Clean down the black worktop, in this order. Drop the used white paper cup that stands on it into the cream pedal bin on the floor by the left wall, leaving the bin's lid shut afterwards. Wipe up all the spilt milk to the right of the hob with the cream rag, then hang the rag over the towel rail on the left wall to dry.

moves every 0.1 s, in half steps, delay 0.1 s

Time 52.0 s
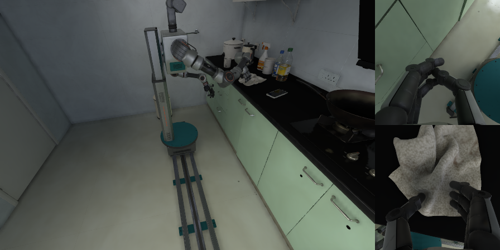C538 R627650611538591518544500410046t500467645i523531647m500531647r477532647e564616530 L556714651542587474430513430000t500497641i523504643m500489650r477504643e454650696

Rt500505500i500495500m500494500r500495500 Lt500501501i500497502m500512495r500497502
Rt500505500i500495500m500494500r500495500 Li500497501
Rt500505500i500495500m500494500r500495500 Lt500502501i500496501m500511495r500497501
Rt500505500i500495500m500494500r500495500 Lt500503502i500497501m500510496r500497501
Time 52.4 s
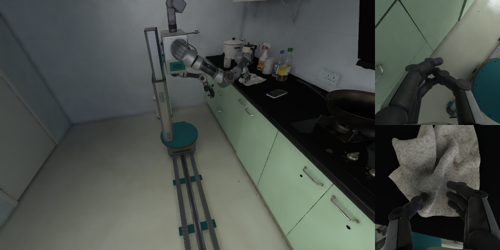C538 R627650611538591518544500410036t500471645i523526647m500525647r477528647e564616530 L556714651542587474430513430000t500498641i523501645m500489650r477501645e454650696

Rt500505500i500495500m500494500r500495500 Lt500498500i500501500m500513495r500500499
Rt500505500i500495500m500494500r500495500 Lt500493496i500504498m500515493r500503498
Rt500505500i500495500m500494500r500495500 Lt500495498i500503499m500514494r500503499
Rt500505500i500495500m500494500r500495500 Lt500498499i500500499m500513495r500501500
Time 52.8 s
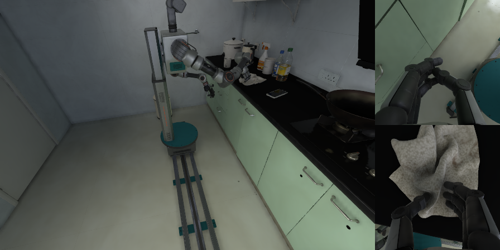C538 R627650611538591518544500410022t500478645i523520647m500517647r477523646e564616530 L556714651542587474430513430000t500498641i523502644m500489650r477502644e454650696

Rt500505500i500495500m500494499r500495500 Lt500496498i500500499m500514494r500501500
Rt500505500i500495500m500494499r500496500 Lt500499500i500499501m500513495r500499501
Rt500505500i500495500m500494500r500496500 Lt500496498i500500501m500514494r500501500
Rt500505500i500495500m500495500r500496500 Lr500500499
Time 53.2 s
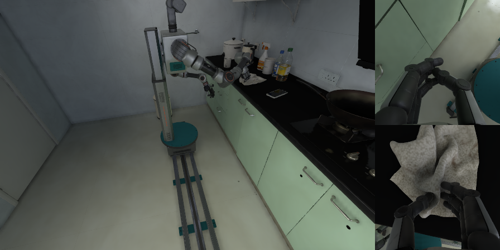C538 R627650611538591518544500410011t500482645i523515647m500511646r477518646e564616530 L556714651542587474430513430000t500498641i523502644m500489650r477502644e454650696

Rt500505500i500495500m500495500r500496500 Lt500501501i500498501m500511496r500498501
Rt500505500i500495500m500494500r500496501 Lt500501501m500511495
Rt500506500i500494500r500496501 Lt500499500i500499500m500512495r500499501
Rt500506499i500494499m500493499r500496500 Lt500500501i500499500m500511495r500499500
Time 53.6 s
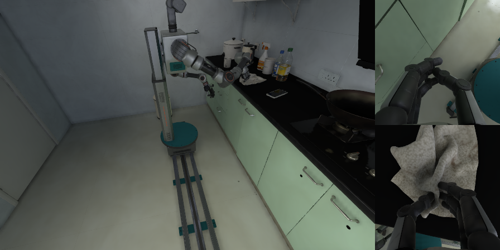C538 R627650611538591518544500410004t500486646i523508647m500507648r477514647e564616530 L556714651542587474430513430000t500499642i523500645m500489650r477500645e454650696

Rt500505499i500494500r500494500 Lt500499500
Rt500502499i500495500m500496499 Lm500512495
Ri500495500m500497498r500495500
Rr500495500 Lt500498499i500501500r500501500
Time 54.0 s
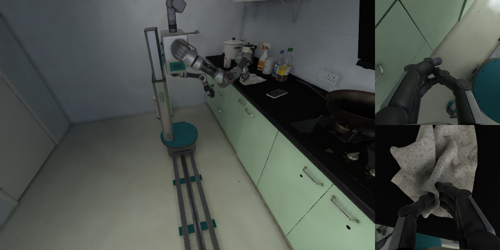C538 R627650611538591518544500410004t500486647i523503647m500507648r477509647e564616530 L556714651542587474430513430000t500499642i523500645m500489650r477500645e454650696

Rr500495500
R500498500r500495500 Lt500497498m500513494
R500474500r500495500 Lt500499500m500512495
R502444501t500508497i500497499m500494498r500498499 Lt500499500
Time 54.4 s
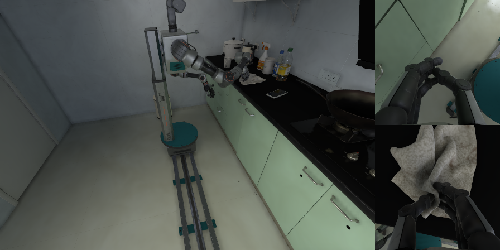C538 R627648611538591518544500410004t500486646i523501647m500507648r477503647e565615530 L556714651542587474430513430000t500498641i523501645m500489650r477501645e454650696

R500420500t500518492i500492496m500489495r500494497 Lt500498500
R498404499t500527485i500487493m500484492r500491494e530448499 Lt500499500
R488400498t500528484i500488493m500482491r500490494e531440496 Lt500499500i500499500m500511495r500499500
R476402496501500498500t500526485m500482492r500493496e528438484 Lt500502501m500510496r500498501
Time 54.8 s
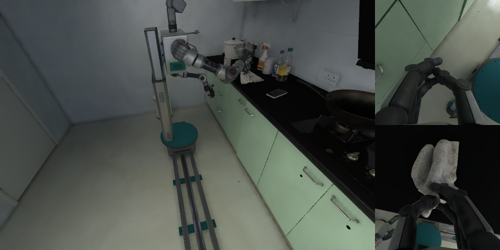C538 R626628611538590519544500410001t500491645i523492643m500509648r477495642e570605529 L556714651542587474430513430000t500499642i523501645m500489650r477501645e454650696

R465406492508498490500i500495497e519456468 Lt500501500m500511495r500499500
R453412489515496482500r500498499 Lt500498499i500501500m500513495r500501500
R442416485518496479500 Lt500494497i500503499m500514494r500503499
R437420485518496479500 Lt500490495i500505498m500516493r500505498
